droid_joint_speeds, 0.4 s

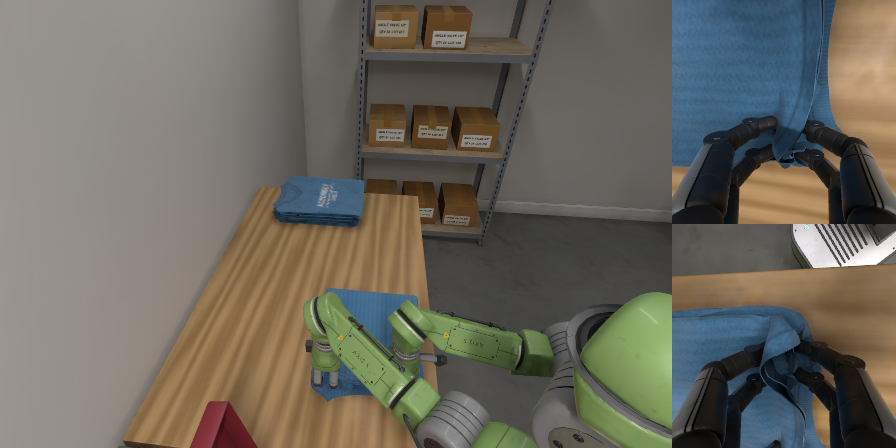R joints -49 4 53 44 129 125 41, 419 146 17, 10 -7 -99, -79 60 -12, 18, tips 19 -16 145, 18 18 146, -18 18 145, -18 -15 144. L joints 13 -11 65 47 46 -120 -9, 525 282 18, 9 -7 -99, -79 61 -12, 16, tips 19 17 145, 18 -15 144, -18 -15 144, -18 18 145. Torso joints 688. Base. Camera 53 537 868, 69 -41 -59, -51 -86 0

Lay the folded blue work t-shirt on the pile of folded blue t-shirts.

[-0.01, 0.00, 0.00, -0.01, -0.06, -0.01, 0.01, 0.98, 0.000, 0.031, -0.009, 0.000, -0.042, -0.014, 0.000, -0.042, -0.012, 0.000, 0.041, -0.012, 0.02, -0.02, 0.00, 0.03, 0.04, 0.05, -0.04, 1.00, 0.000, -0.033, -0.010, 0.000, 0.047, -0.013, 0.000, 0.045, -0.013, 0.000, -0.045, -0.016, 0.000, 0.000, 0.000, 0.000]
